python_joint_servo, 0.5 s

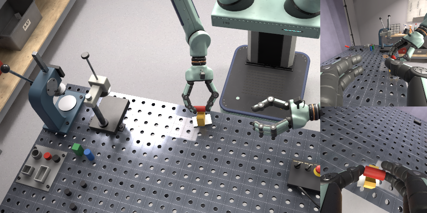R joints 9 36 15 118 47 -26 19, 709 -156 111, 69 16 -71, 37 -91 16, 40, tips 0 -32 176, 15 27 177, -15 34 179. L joints 42 70 59 75 0 54 -29, 766 90 211, 27 -96 -11, -96 -26 -4, 52, tips 0 38 176, 15 -37 178, -15 -36 178. Torso joints 530. Camera 1543 216 1492, -48 -32 -82, -32 93 -17
right.servo_j([0.151, 0.627, 0.268, 2.056, 0.821, -0.453, 0.330])
right.gripper.move(0.040)
right.move_thumb(0.000, -0.032, 0.176)
right.move_index(0.015, 0.027, 0.177)
right.move_middle(-0.015, 0.034, 0.179)
left.servo_j([0.733, 1.227, 1.038, 1.309, -0.002, 0.948, -0.514])
left.gripper.move(0.052)
left.move_thumb(0.000, 0.038, 0.176)
left.move_index(0.015, -0.037, 0.178)
left.move_middle(-0.015, -0.036, 0.178)
torso.move(0.530)

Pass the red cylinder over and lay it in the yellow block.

right.servo_j([0.169, 0.681, 0.283, 2.053, 0.783, -0.519, 0.371])
right.gripper.move(0.025)
right.move_thumb(0.000, -0.028, 0.175)
right.move_index(0.015, 0.026, 0.176)
right.move_middle(-0.015, 0.025, 0.177)
left.servo_j([0.734, 1.227, 1.038, 1.310, -0.002, 0.947, -0.514])
